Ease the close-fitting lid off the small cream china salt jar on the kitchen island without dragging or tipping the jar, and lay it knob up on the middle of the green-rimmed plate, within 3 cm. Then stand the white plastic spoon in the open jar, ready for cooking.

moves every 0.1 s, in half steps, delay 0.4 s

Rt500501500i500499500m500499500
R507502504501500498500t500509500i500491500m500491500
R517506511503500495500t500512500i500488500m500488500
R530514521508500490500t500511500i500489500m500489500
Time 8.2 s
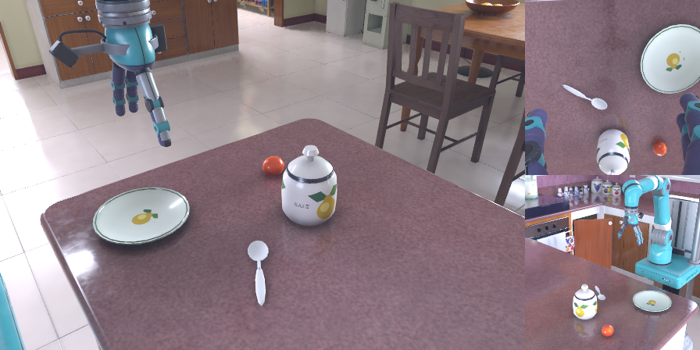C531 R456562379500600500441500581106t500437622i510562623m490562623e405508337

R542520528509500487500t500509499i500490499m500490499
R547522531510500485500t500507499i500490499m500490499
R548522533512500486500t500506500i500489500m500489500
R549520532513500484500t500506500i500495500m500495500
R552520531511500483500t500506500i500495500m500495500
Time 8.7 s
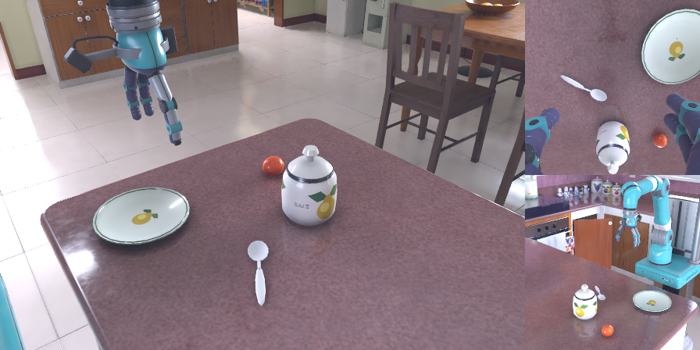C531 R462565384506600504441500580085t500449623i510549624m490549624e408509339

R551522533511500483500t500507500i500496500m500496500
R551524533511500483500t500500501i500496500m500496500
R549522532511500483500t500511500i500487499m500487499
R549520532513500484500t500502500i500499500m500499500
R551522533513500484500t500503499
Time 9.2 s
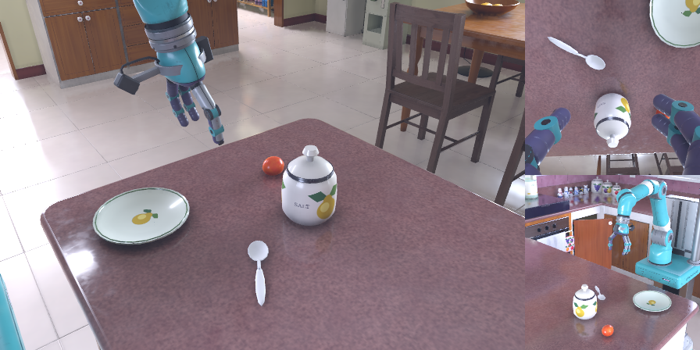C531 R476571393520597515441500580066t500458622i510539623m490539623e413512344

R551524533511500483500
R550522534511500483500
R548522533511500483500i500501500m500501500
R551522533513500484500
R551522533513500484500
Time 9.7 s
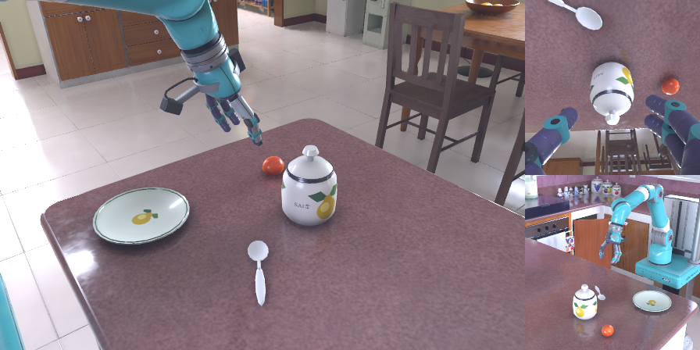C531 R490577402533591524441500580058t500463622i510536623m490536623e420516348

R547520531510500485500
R540518527509500487500
R532514520509500489500
R523508513505500491500
R512504507503500495500
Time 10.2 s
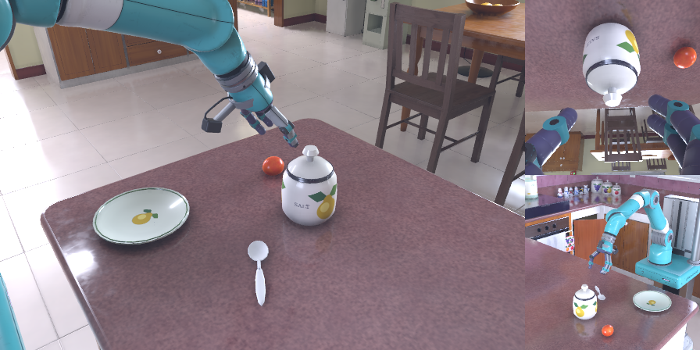C531 R503583411544583533440500580059t500463622i510536623m490536623e427522353

hold
R502500501
hold
Rt500501500i500499500m500499500
R502502501t500505500i500495500m500495500
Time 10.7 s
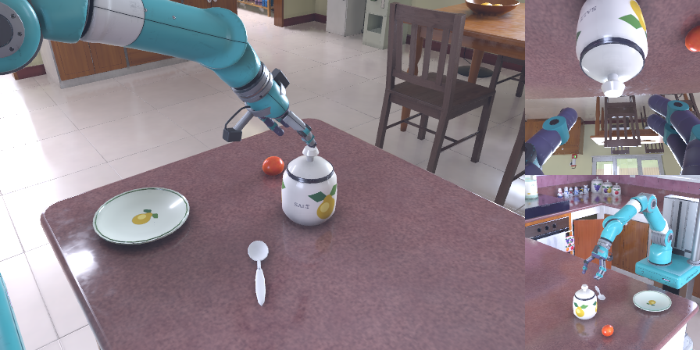C531 R509585414549579537440500580059t500463622i510536623m490536623e430525355

R504506502499500502500
R509510505497500505500t500505500i500495500m500495500
R510514508496500507500t500501500i500499500m500499500
R511518509494500506500t500510499i500493499m500493499
R513518509494500506500t500501500i500499500m500499500
R513516509494500506500t500510499i500492499m500492499
R511516509496500507500t500498500i500501500m500501500
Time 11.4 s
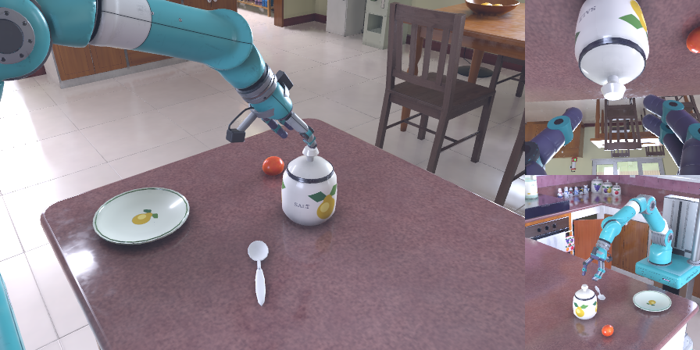C531 R510587415547581535441500580049t500468622i510532623m490532623e432528357

R511518509496500507500
R512518507494500506500
R512516507495500504500
R510514508498500504500
R506510506498500504500
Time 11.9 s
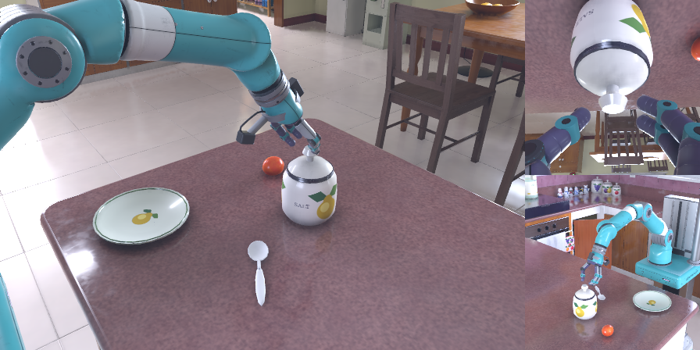C531 R513592418541586531441500580041t500472622i510528623m490528623e438536361

R505506503498500504500
R504504502
hold
hold
hold
